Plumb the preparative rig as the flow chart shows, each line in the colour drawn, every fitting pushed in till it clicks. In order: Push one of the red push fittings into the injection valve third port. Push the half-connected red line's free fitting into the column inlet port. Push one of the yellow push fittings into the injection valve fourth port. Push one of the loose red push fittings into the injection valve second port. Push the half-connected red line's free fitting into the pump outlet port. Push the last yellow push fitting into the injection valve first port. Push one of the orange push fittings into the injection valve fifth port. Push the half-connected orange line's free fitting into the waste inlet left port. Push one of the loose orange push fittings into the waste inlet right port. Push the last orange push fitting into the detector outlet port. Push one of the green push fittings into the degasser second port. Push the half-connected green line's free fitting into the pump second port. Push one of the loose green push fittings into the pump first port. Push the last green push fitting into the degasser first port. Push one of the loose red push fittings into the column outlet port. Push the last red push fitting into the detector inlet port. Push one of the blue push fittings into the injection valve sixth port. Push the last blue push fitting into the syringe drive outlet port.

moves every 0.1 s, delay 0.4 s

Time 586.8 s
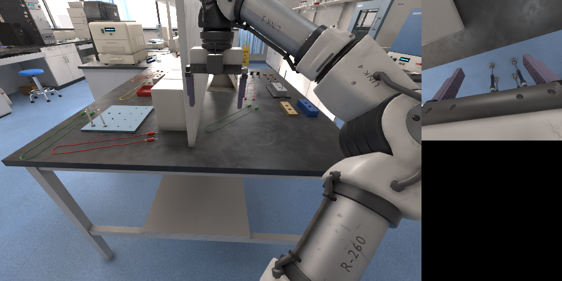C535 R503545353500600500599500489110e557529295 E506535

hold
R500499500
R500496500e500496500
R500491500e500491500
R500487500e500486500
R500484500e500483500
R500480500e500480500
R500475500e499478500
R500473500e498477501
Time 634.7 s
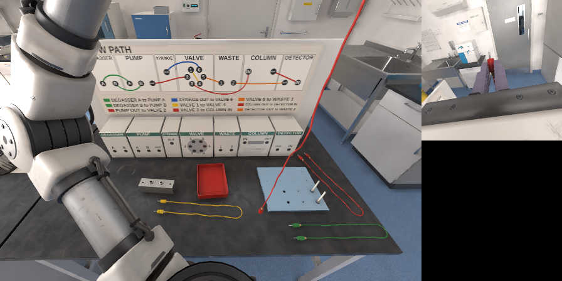C541 R553471319599500515515500401011e439541301 E500541

hold
hold
hold
hold
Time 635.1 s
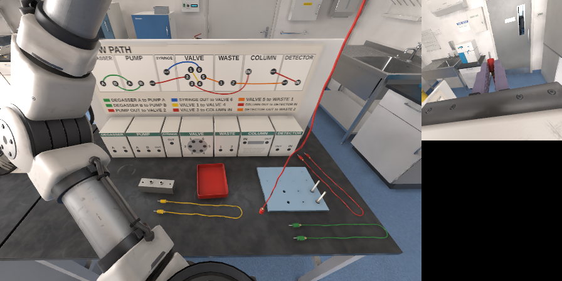C541 R553471319599500515515500401011e439541301 E500541

hold
hold
hold
hold
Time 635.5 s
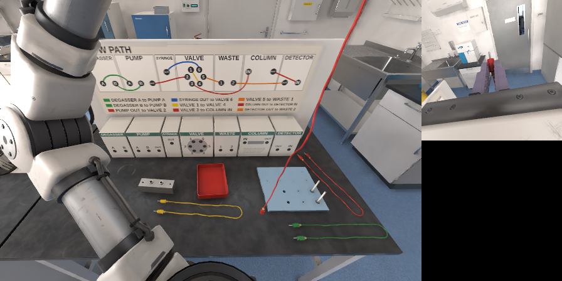C541 R553471319599500515515500401011e439541301 E500541

hold
hold
hold
hold
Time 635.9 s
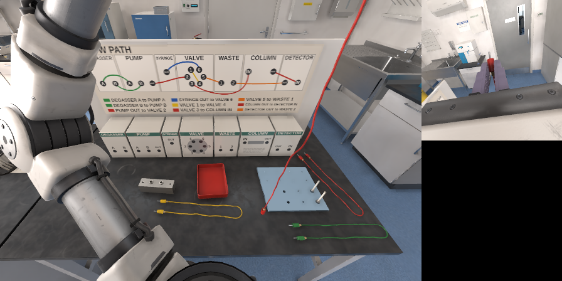C541 R553471319599500515515500401011e439541301 E500541

R500513500500498502500
R500527500499495504500
R500536500499493505500e481505479
R500536500499493505500
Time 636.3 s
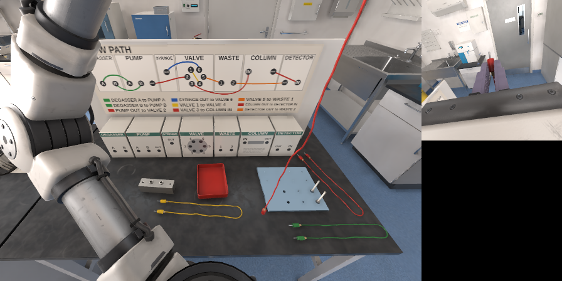C541 R553471319599500515515500401011e439541301 E500541

R500529500499494504500
R500520501499496503500
R500513501
R500509500500498501500
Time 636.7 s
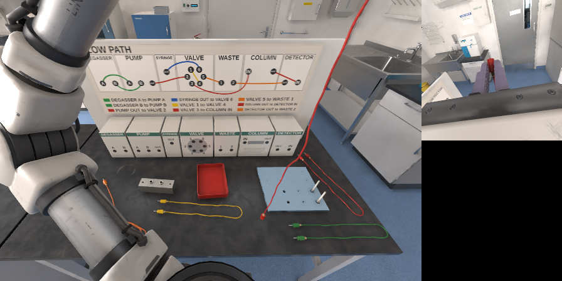C541 R553483319597506523523500403011e432543294 E500541

R500508500500498501500
R500507499
R500507500499499501500
R500507500499498501500e496498492
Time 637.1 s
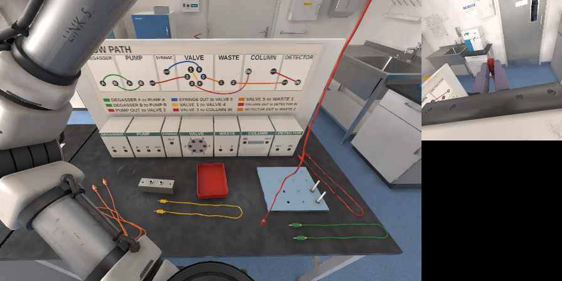C541 R553489319596509527527500404011e430544291 E500541

R500507500e496497491
R500507499500499501500e497499493
R500507500500499502500e498500496
R500508500500498502500
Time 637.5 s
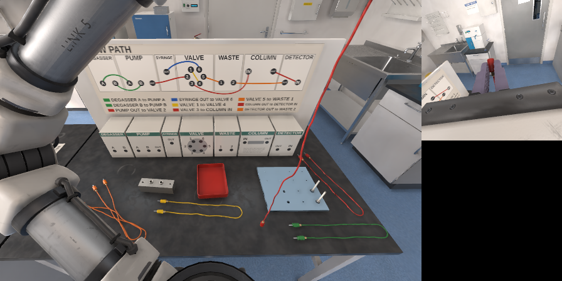C541 R553492319595510530530499405011e429543289 E500541

R499510500500498501500
R499513500499497501500
R497521504499496503500
R493530507498494505500
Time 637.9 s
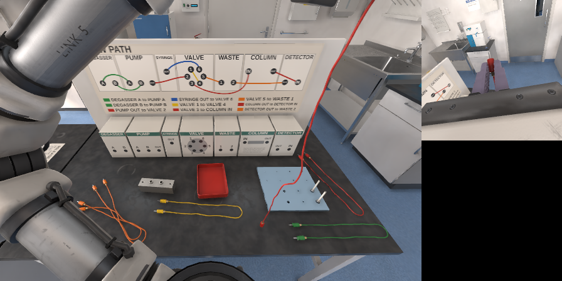C541 R553495319594512531532500405011e427543286 E500541

R484538516498491506500e486507477
R477543523497489507500e484509472
R472545528496488507500e486510473
R471545530495488507500e488509475
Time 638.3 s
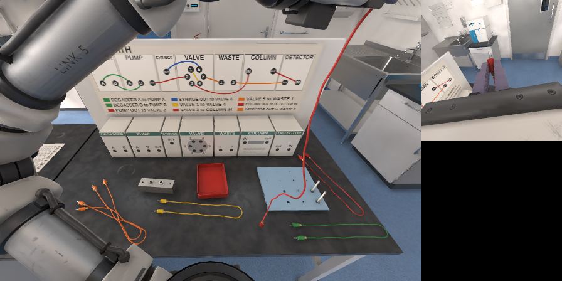C541 R552504320592516537537500407011e425544282 E500541

R470544531495488508500e491506477
R471545530495488508500e493502476
R471546529495487507500
R471548527495487507500
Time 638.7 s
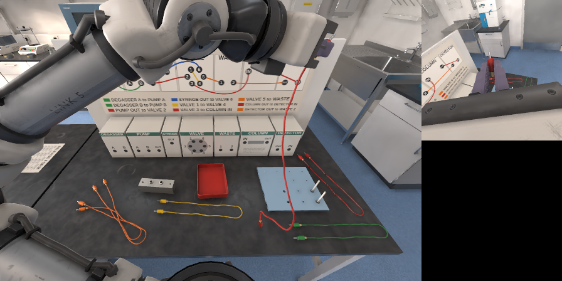C541 R542522331583526550551499414011e419549271 E500541

R471550525495487507500e498496478
R472550524494488507500e500491479
R473550523494488506500e503487482
R473550522494488506500e501495493
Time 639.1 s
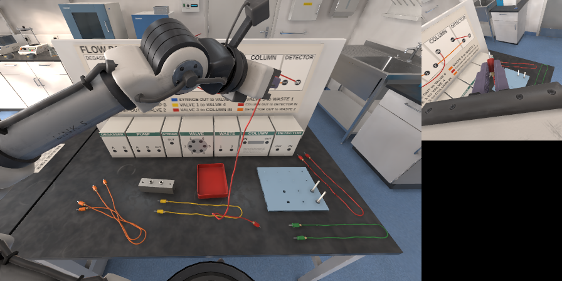C541 R529541342570538561566500424011e416550262 E500541

R474551521493487505500e499502502
R474551522493487505500e498510511
R475551522493487505500e498513516
R475551522493488505500e499509516
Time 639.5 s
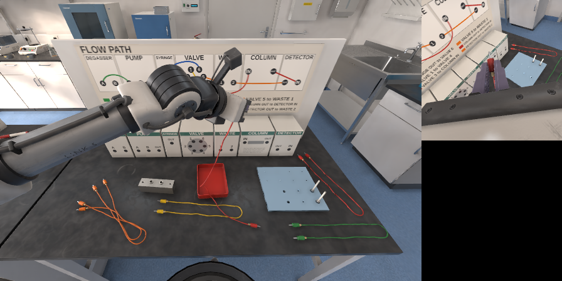C541 R518561352556548568577500437011e416547256 E500541

R475550522493488505500e502503516
R474550522492488504500e503502517
R474550523492487504500e501507520
R474550523492487503500e502509522
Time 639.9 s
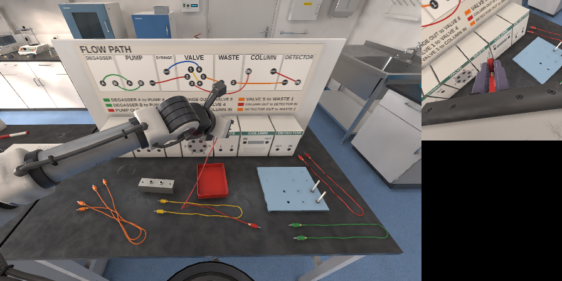C541 R508583361540558571587500451011e415552261 E500541

R474550522492488503500e502512523
R474550521492488503500e503515524
R476549522492488503500e503519526
R477549523492488502500e505520527
